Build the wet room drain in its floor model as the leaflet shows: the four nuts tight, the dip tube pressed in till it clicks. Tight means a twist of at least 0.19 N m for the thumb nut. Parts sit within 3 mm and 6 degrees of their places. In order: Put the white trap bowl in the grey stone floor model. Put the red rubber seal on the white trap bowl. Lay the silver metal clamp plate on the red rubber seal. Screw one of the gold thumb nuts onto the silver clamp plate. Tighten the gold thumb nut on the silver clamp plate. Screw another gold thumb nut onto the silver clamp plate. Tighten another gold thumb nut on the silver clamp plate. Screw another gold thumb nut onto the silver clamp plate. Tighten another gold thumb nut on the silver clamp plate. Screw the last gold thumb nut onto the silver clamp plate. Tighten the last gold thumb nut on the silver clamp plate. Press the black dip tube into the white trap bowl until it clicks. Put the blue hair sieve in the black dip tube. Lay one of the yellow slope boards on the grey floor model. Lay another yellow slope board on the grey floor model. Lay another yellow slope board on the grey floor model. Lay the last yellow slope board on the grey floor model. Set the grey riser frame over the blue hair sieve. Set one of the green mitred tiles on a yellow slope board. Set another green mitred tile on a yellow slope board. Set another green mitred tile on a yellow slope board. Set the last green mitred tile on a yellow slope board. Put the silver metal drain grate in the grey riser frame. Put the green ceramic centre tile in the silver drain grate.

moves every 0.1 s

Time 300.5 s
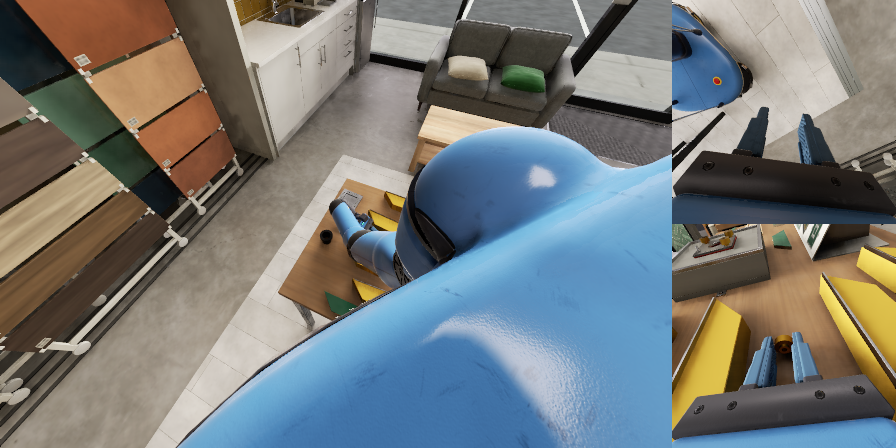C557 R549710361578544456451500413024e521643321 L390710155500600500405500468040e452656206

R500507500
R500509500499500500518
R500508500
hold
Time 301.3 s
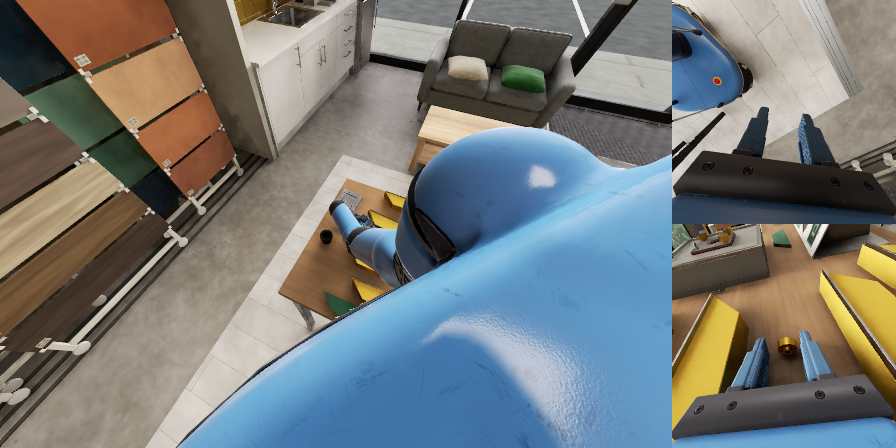C557 R549711361578544456451499413042e520642323 L390710155500600500405500468040e452656206

R500499501503500505500
R500495500505500509500
R501494498507500512500
R502496498509500517500
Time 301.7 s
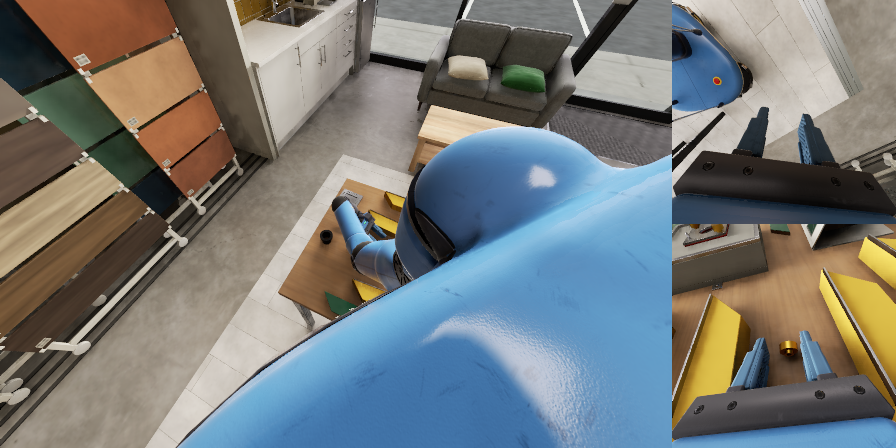C557 R549709361574553458451500413042e524648312 L391710155500600500405500468040e452656206

R501499499511500521500
R501500500513500523500
R501501500517500529500
R502501499520501536500
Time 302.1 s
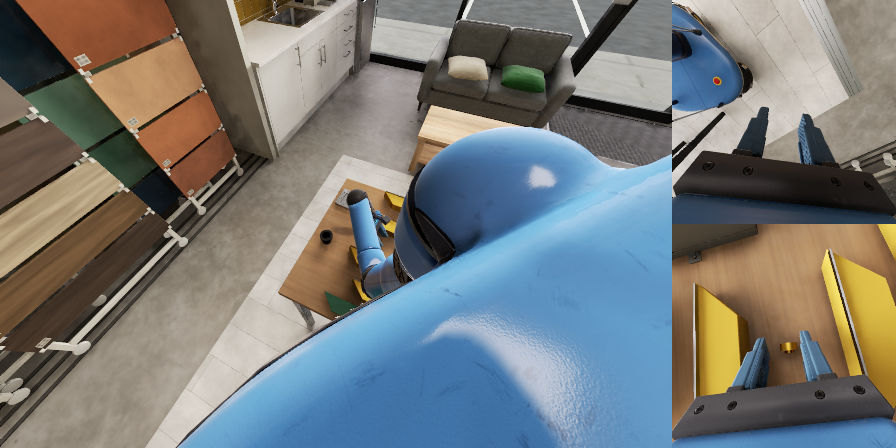C557 R549707361550582471451499413042e531654296 L390710155500600500405500468040e452656206

R503503498521500538500
R504505498521500538500
R504505499519500534500
R503505500517501529500
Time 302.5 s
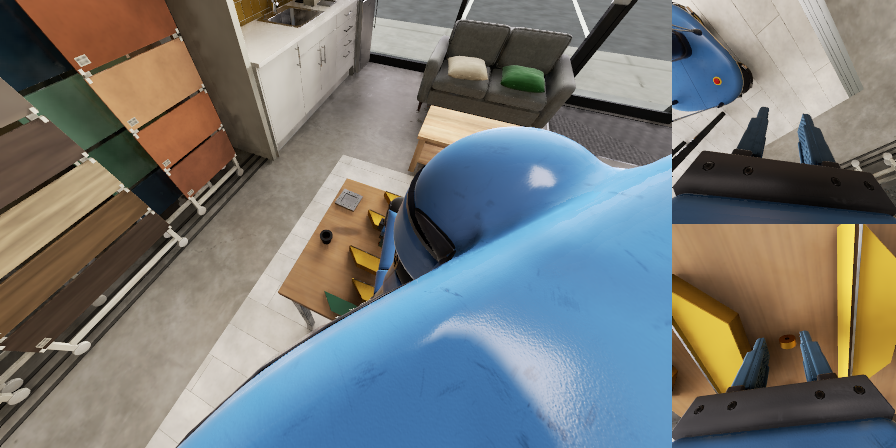C557 R551707360490599505452499413042e534656281 L390710155500600500405500468040e452656206

R501505499512501521500
R501504499507500513500
R501504500504500506500
hold
